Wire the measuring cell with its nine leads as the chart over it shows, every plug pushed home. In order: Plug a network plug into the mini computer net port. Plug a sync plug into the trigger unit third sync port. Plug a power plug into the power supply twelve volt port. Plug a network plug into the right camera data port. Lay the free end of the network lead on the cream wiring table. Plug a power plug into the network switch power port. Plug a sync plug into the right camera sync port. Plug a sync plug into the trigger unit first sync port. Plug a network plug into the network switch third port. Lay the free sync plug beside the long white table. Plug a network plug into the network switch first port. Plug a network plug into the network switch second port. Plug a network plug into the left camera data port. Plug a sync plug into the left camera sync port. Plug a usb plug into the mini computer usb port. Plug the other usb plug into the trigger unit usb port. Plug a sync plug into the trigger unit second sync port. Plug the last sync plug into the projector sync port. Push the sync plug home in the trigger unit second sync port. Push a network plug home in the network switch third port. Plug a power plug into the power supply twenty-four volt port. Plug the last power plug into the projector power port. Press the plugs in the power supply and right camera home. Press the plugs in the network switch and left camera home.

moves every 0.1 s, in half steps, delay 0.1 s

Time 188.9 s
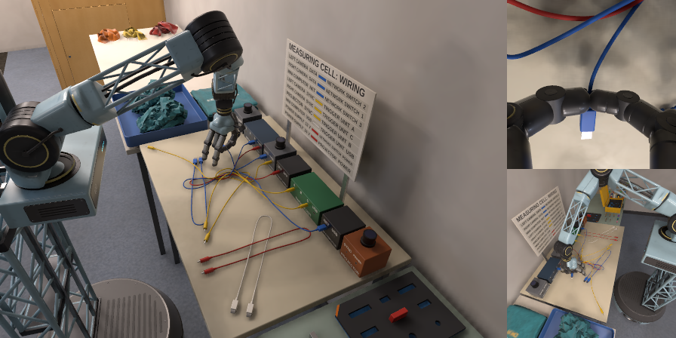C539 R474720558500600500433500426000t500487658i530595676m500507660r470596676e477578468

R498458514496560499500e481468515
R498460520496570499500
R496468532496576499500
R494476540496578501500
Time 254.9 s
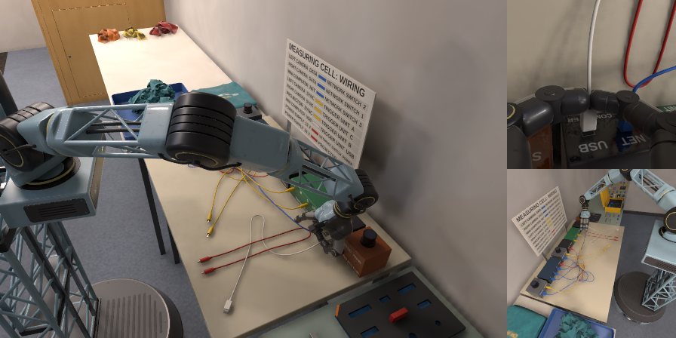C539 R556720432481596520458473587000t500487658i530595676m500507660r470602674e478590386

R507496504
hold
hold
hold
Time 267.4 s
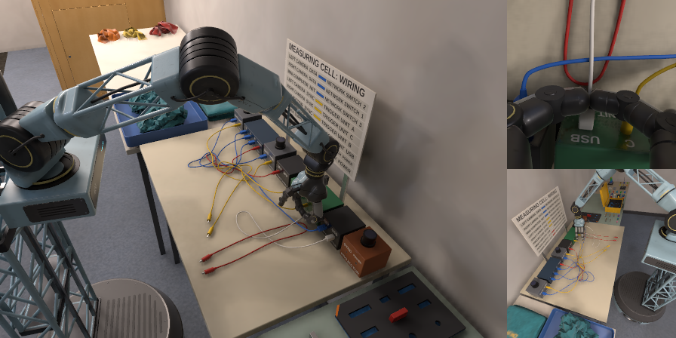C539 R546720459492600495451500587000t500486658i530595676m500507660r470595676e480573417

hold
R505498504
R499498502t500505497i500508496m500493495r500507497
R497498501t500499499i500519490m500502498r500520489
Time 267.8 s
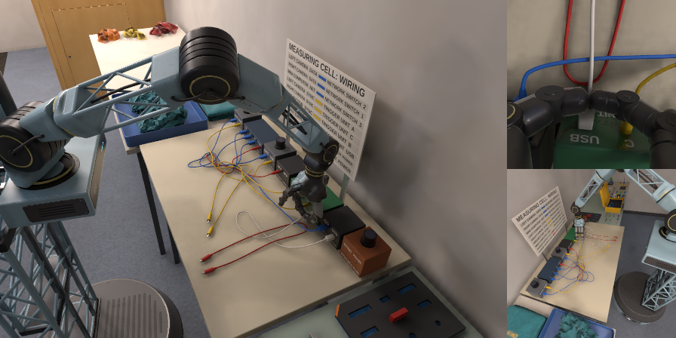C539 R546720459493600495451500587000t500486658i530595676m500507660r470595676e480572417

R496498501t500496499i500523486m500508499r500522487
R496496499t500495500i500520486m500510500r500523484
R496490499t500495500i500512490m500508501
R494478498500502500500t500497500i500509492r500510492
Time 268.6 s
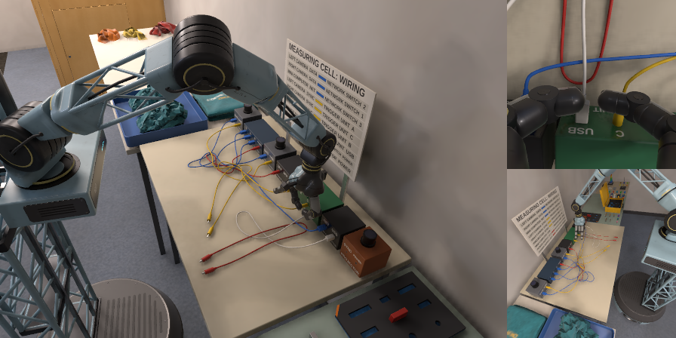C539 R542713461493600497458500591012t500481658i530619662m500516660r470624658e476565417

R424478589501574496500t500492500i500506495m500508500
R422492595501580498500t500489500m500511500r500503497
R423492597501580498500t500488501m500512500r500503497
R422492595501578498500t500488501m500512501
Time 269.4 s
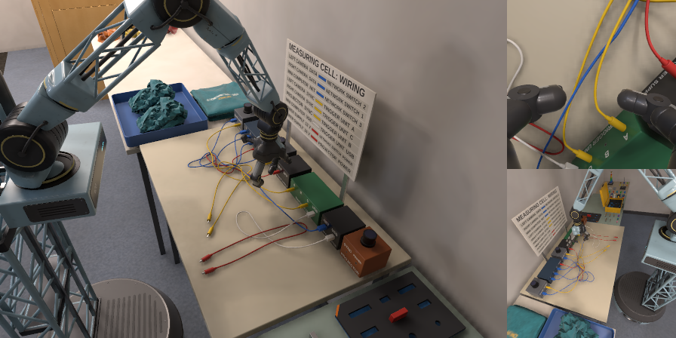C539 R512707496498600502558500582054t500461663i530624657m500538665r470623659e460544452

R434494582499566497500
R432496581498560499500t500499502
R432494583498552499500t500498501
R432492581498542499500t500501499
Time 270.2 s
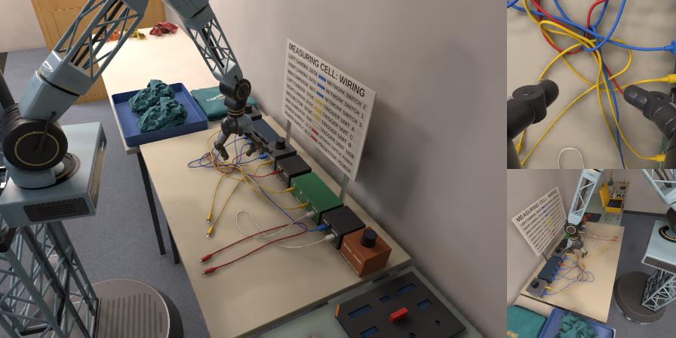C539 R486704528501600500596499527067t500454673i530624657m500544675r470623659e440538485

R490500512
hold
hold
hold
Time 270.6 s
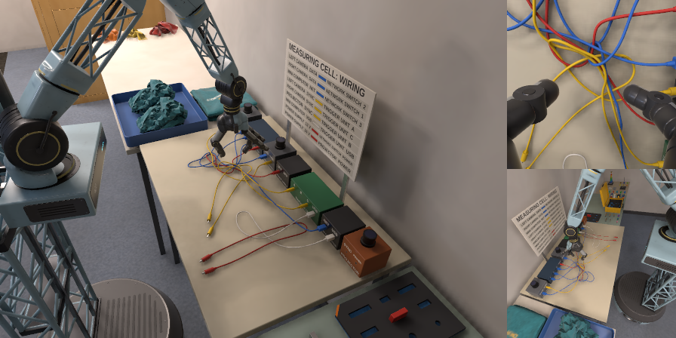C539 R484704531501600500596499526067t500454673i530624657m500544675r470623659e438538487

R495500484499502502500t500502496m500498496r500502498
R489502463499504502500t500506491m500494491
R479506428500512500500t500509486m500491486
R471508401500518500500t500510488m500490489
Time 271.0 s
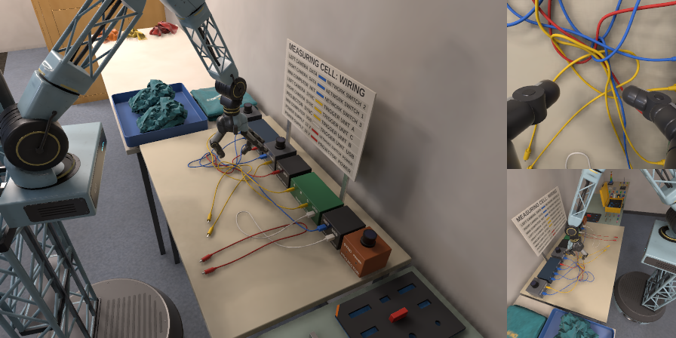C539 R483704528500600500597500525062t500456670i530624657m500541671r470622660e439537485

R463510379500524500500t500508492m500490494
R461510370499526502500m500496498
R459510370499528502500t500503499m500496499
R461510370499528502500t500503501m500497500
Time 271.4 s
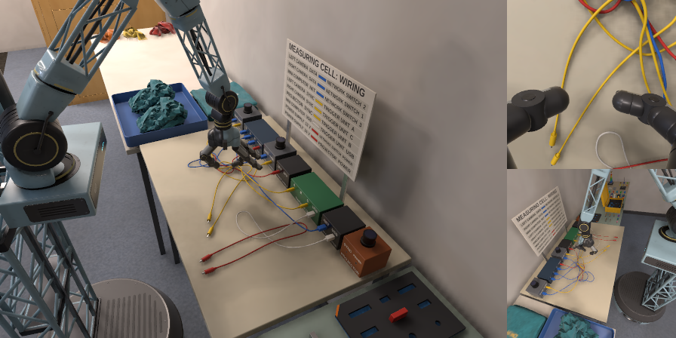C539 R476706505501600500599499510039t500467657i530624657m500530660r470622660e438531477

R461516372499524502500t500494506m500497499
R464522382499520502500t500500501i500498502m500492498r500501499
R472534409499516502500t500501500i500500499m500499500r500503497
R481544440497510501500t500506497i500499501m500496499r500502498
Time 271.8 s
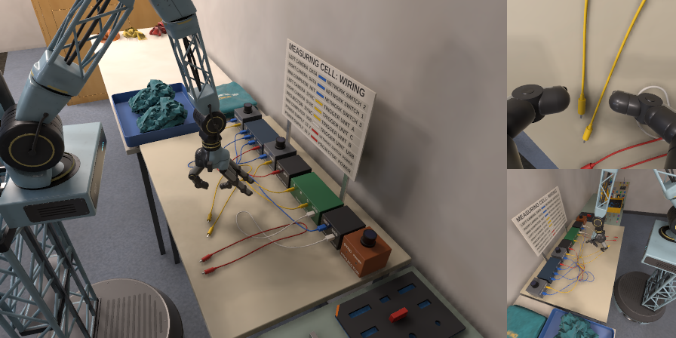C539 R468709480500600500600500493037t500466660i530624657m500526659r470621660e441529465

R491544470498504499500t500503499i500501498m500503501r500504496
R497534489t500503500i500504496m500502501r500505496
R501518498i500504497
Ri500505496
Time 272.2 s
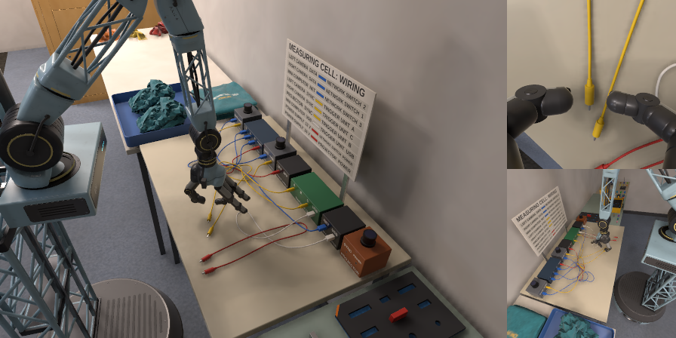C539 R466718471500600500599500488032t500470658i530621660m500525659r470621661e448534464

hold
Ri500501499
R498500499t500502500m500498500
R498510499t500505500m500495500
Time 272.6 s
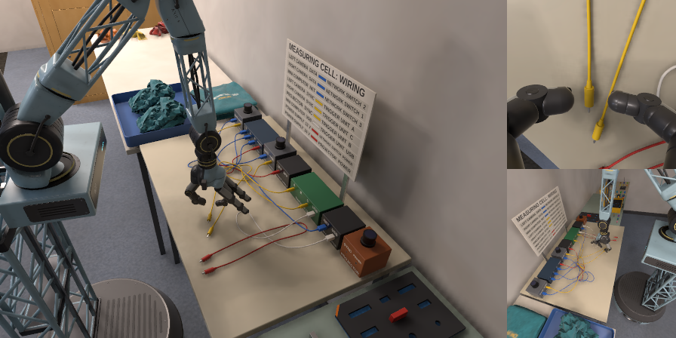C539 R466718471500600500599500488032t500471658i530624657m500526660r470625657e448535464

R499520497500498500500
R499530497500496500500t500504500m500495500
R497534495500496500500t500503500m500495500
R495532496500496500500t500503500
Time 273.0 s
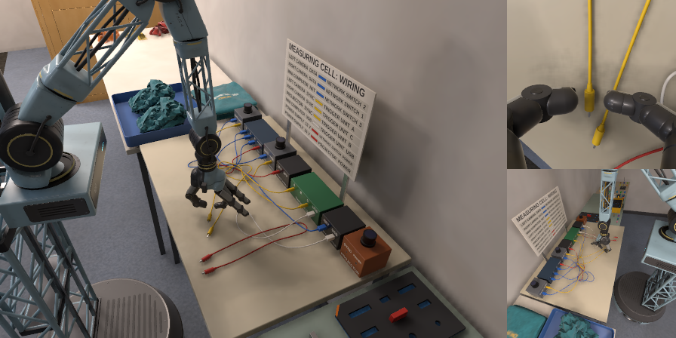C539 R466722471500600500599500489023t500475658i530623659m500522660r470625657e451538465

R497528497t500503499m500497500
R499522497500498500500t500504499
R501514498t500501499i500501499m500497499r500498501
R500506500i500502498m500499500r500499500
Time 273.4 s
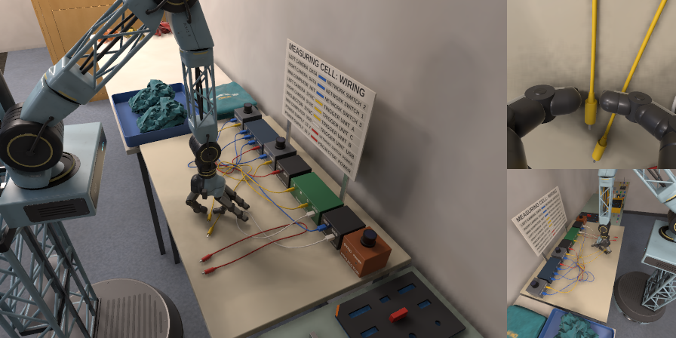C539 R465728471500600500600500491016t500478658i530623659m500518660r470625657e456543467

R500502500
Rt500502499i500500499m500496498r500498502
Rt500501500i500502498m500499500r500501500
Rt500504501m500496501
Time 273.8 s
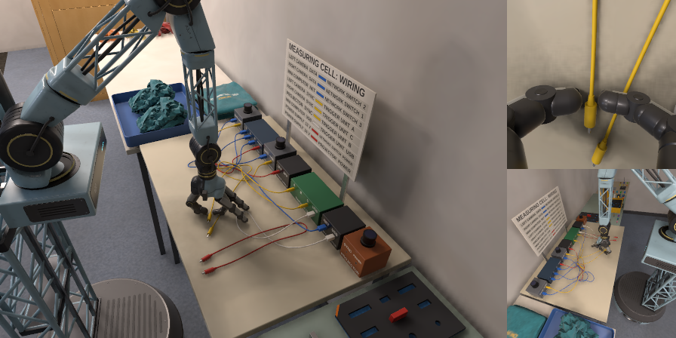C539 R465729471500600500600500492014t500479657i530622660m500516660r470624657e456544467

Rt500505501m500497502
Rm500496501
Rt500505500m500495500
Rt500504500m500494500
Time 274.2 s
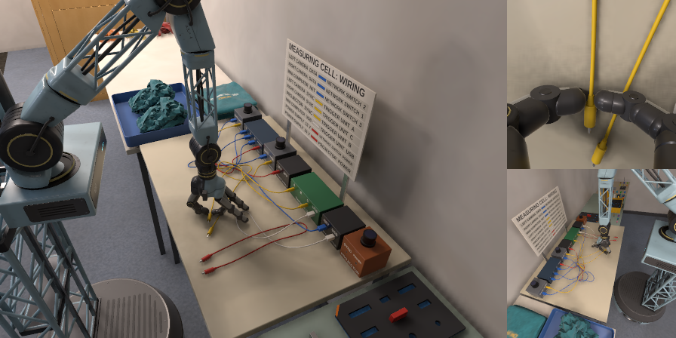C539 R465729471500600500600500492006t500483658i530621660m500512661r470625657e456544467

Rt500504500m500494500
Rt500500499m500498499
R500496500t500504498i500502498m500494496r500498501
R500492500i500499500m500493496r500496503
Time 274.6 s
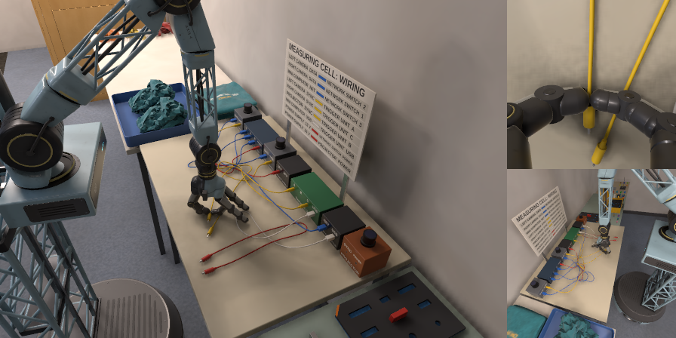C539 R465729471500600500600500492000t500486659i530621660m500509661r470625657e456544467

R500482500i500498501m500494497r500496504
R500476500t500504498i500498501m500494497r500493506
R500470500i500499500m500493496r500492506
R500472500t500505497i500501499m500492495r500493506
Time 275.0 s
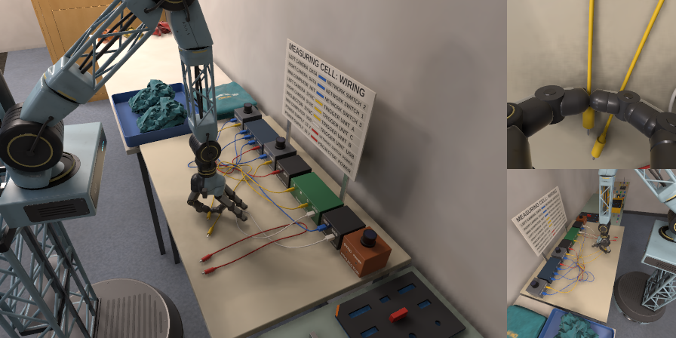C539 R465726471500600500600500492000t500486658i530615665m500508661r470620661e454541466

R502480501i500502499r500494504
Rt500506497i500502499m500491495r500494504
Ri500501499m500490494r500498502
hold
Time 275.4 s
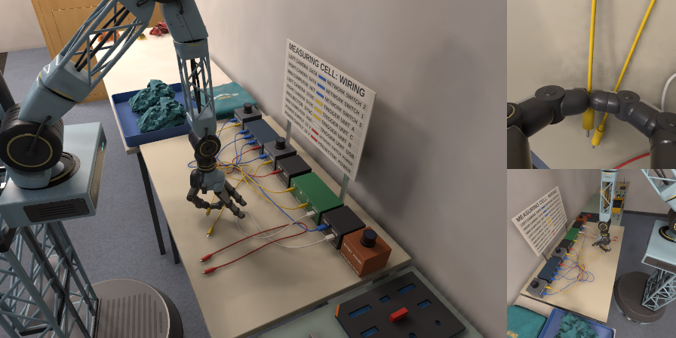C539 R465722471500600500600500492000t500486658i530613667m500508660r470609669e451538465

R500498500t500507496i500498501m500489493r500504497
R498488499500496500500i500499500m500488493r500502499
R501474498500490500500
R511456499502474501500i500502499r500501499
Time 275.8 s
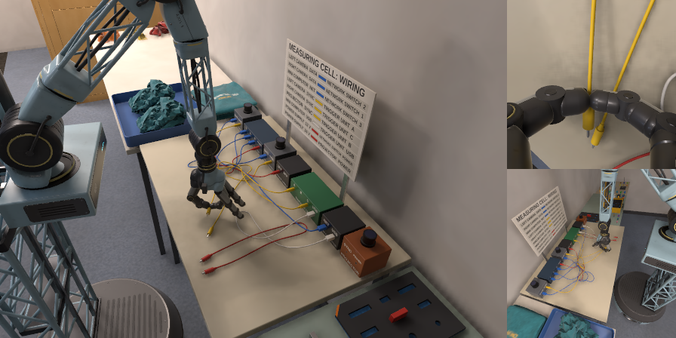C539 R465721471500600500600500493000t500487658i530606671m500508660r470608671e451537465

R525444501502456501500
R549450503502436501500r500498501
R568464503504426501500r500496502
R581484502503420503500r500495503
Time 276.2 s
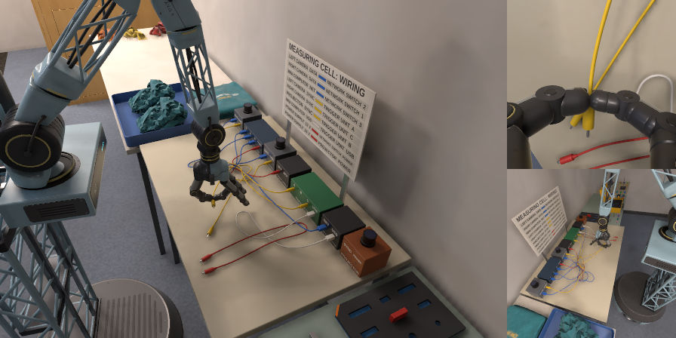C539 R470711471500600501598500522000t500487658i530607671m500507661r470608670e445530457

R586494500503420503500
R585500504504420501500r500495503
R587500504504420501500
R587500504503420503500e548546421
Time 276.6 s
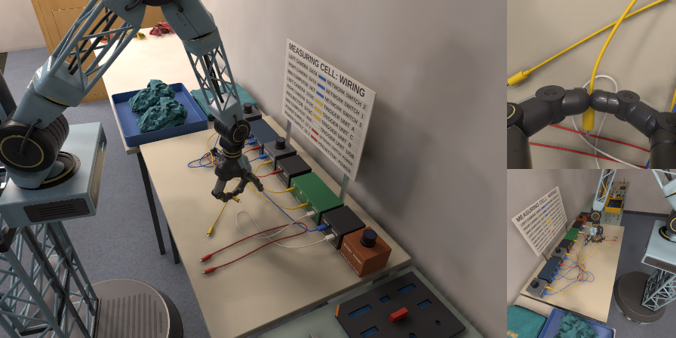C539 R487709472497600502570501571000t500487658i530607671m500507661r470603673e453534442

R587500504503422503500
R587500504503422503500
R584502506501420503500
R584510507501422503500
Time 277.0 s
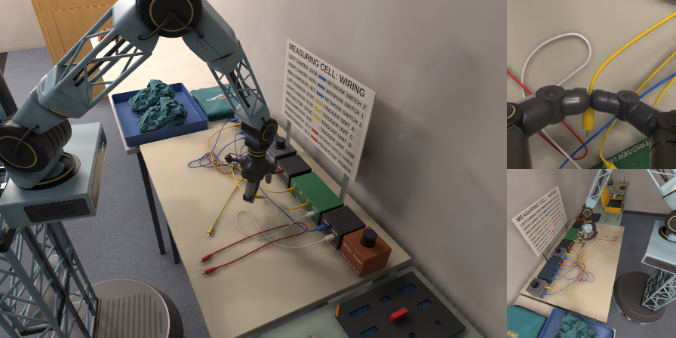C539 R505709473494600501521500598000t500487658i530607671m500507661r470600674e463544427

R581518509501428503500
R576530511500442500500
R569538515500456500500
R552540516500474500500
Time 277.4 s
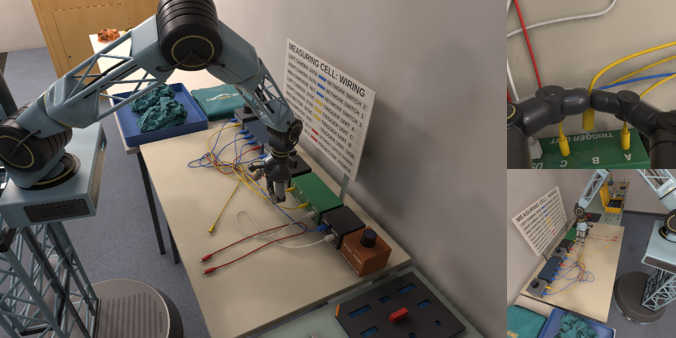C539 R521712474492600498471500596000t500487658i530607671m500507661r470600674e472558421

R538536514
R522528509499498497500
R514518509
R507508504
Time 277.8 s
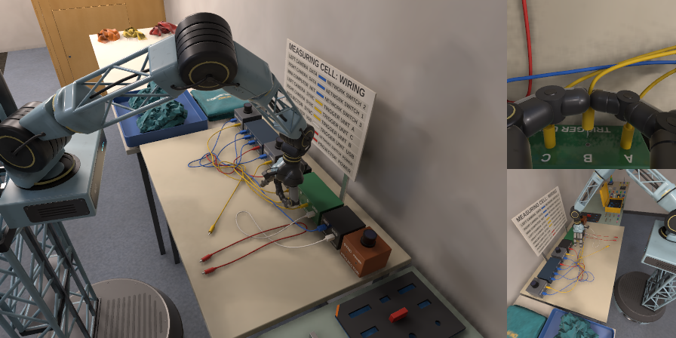C539 R530720477491600497460500591000t500487658i530607671m500507661r470600674e478568423

R502502501501500498500
hold
hold
R508496502501498498500
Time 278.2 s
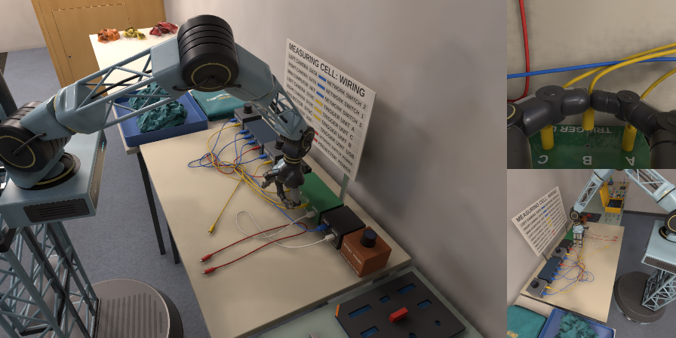C539 R531721478492600496460500591000t500487658i530607671m500507661r470600674e478569424

R515492507501496498500
R515494507
R509500505
R506504502
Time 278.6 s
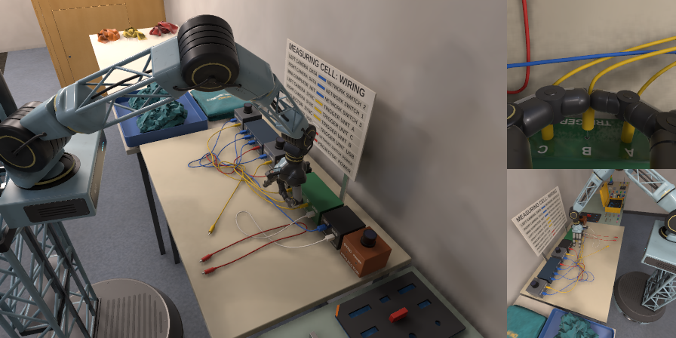C539 R533720479493600497458500591000t500487658i530607671m500507661r470600674e479569424

R505504504
R505502504500496500500
R506500502500494500500
R506494502500492500500
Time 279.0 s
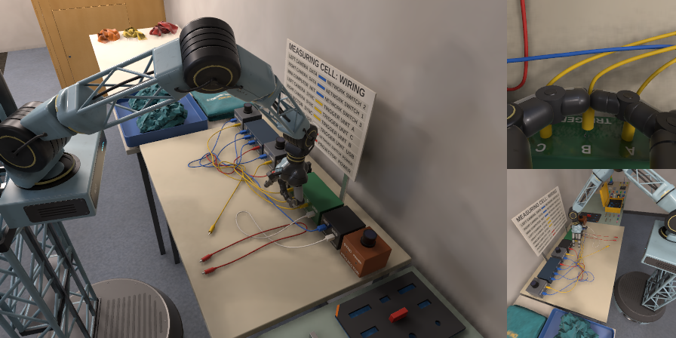C539 R534721479493600496457500590000t500487658i530607671m500507661r470600674e479570425

R506492502500492500500
hold
hold
hold
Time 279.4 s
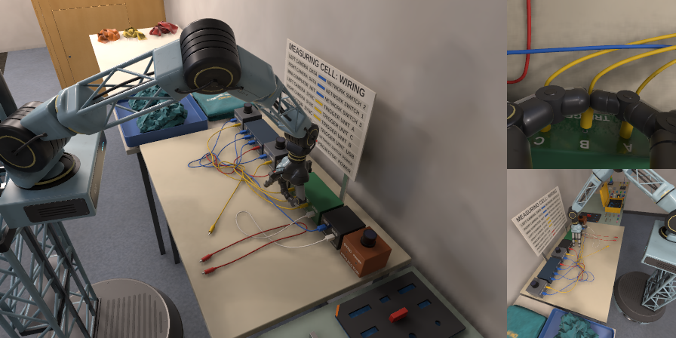C539 R535720479493600496453500588000t500487658i530607671m500507661r470600674e479571425

R505496504500496500500
R510496507500492500500
R512498508501492498500
R513498506501492498500
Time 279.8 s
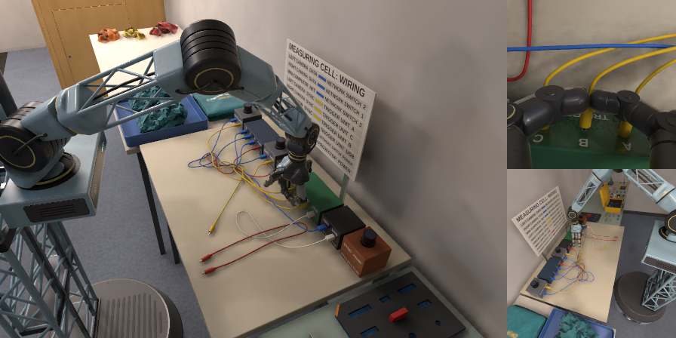C539 R535720480492600496451500587000t500486659i530607671m500507661r470600674e480571425

R515496507
R518498510500496500500
hold
hold
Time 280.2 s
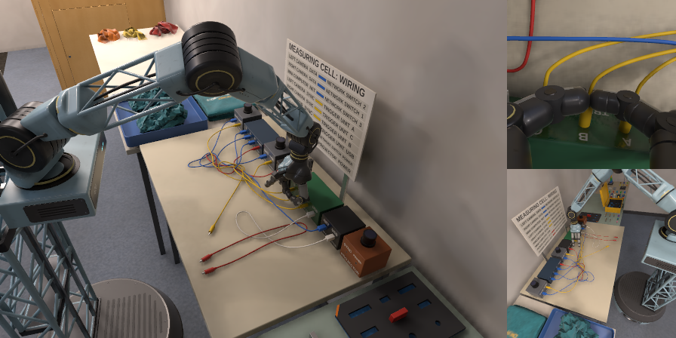C539 R537720480493600495448500585000t500486659i530607671m500507661r470600674e480573425

hold
R505496504t500508495
R499496502t500505496i500505497m500493494r500506496
R497496501t500500498i500505496m500502498r500513492
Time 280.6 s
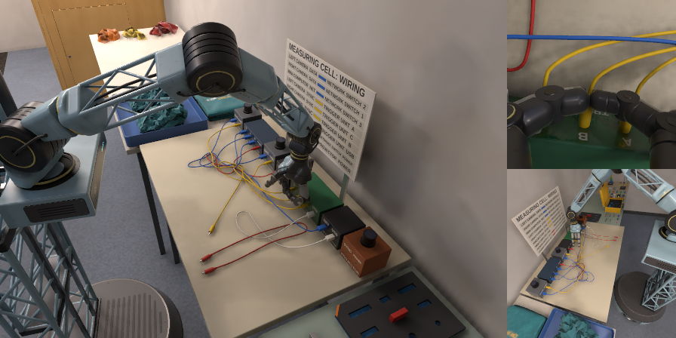C539 R537720480493600496448500585000t500486659i530607671m500507661r470600674e480573425

Rt500496499i500512491m500508499r500522485e499500489
R496496499t500495499m500509500r500519486
R496492499i500510491r500510492
R495486496500502500500i500507494r500506495
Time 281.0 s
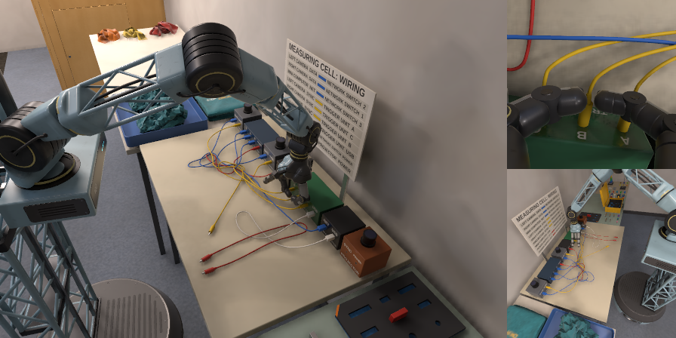C539 R536719481493600496447500585008t500483658i530619662m500514660r470621660e480572424

R492478498500506500500t500499500
R482466492501522498500
R468458488503542499500t500499500i500503497m500501500
R452464481503560499500t500495500m500505500
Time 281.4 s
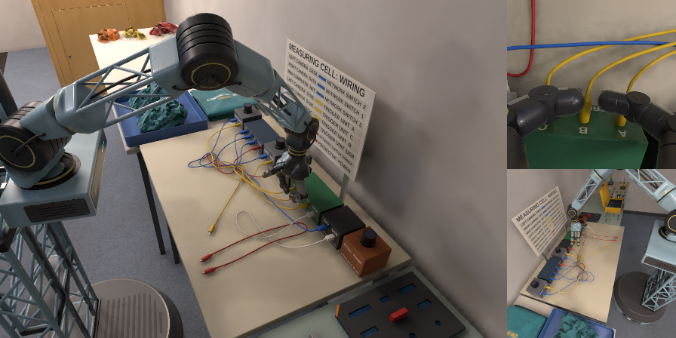C539 R534714480493600497456500590012t500481657i530624658m500516660r470624657e478568423

R442474478503572499500t500492500m500508500
R436486476501576498500t500491501i500503497m500509500
R434492477500578500500
R434498477500578500500
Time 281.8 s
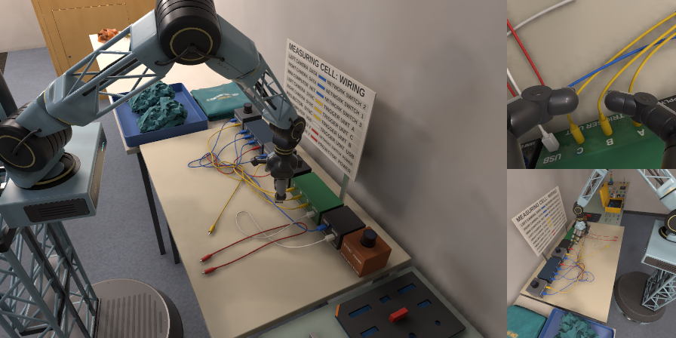C539 R522709475495600501505499600027t500474658i530622660m500524660r470624657e470554424

R434500477500578500500t500498500
R433500479501578498500
R432500476498578499500
R432500476498578499500
